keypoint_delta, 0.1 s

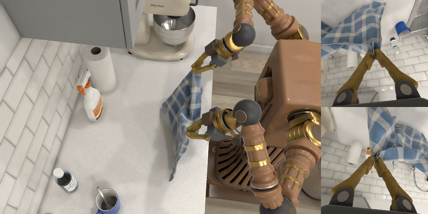R 133 813 648, -62 79 -1, 1 0 -100, 1. L 103 814 394, -60 79 11, -18 0 -98, 2. Camera 1118, 0 86 51, 100 0 0

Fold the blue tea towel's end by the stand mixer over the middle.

R515460495493494498493494507 L513461494491493501494493509
